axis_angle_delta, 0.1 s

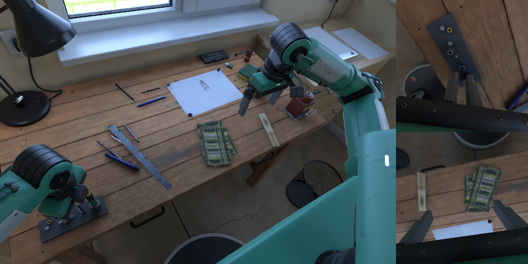R 441 -238 229, 0 0 -100, 0 100 0, 110. L 434 314 81, 0 0 -100, 82 -58 0, 14. Base. Camera 158 205 699, 46 -39 -80, -48 -87 14

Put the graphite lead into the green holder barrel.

right position: 0.0 0.0 0.0; rotation: 0.18 0.98 -0.03 0.1
left position: 0.1 0.0 -0.8; gripper: 1.3
base: 0.0 0.0 0.0
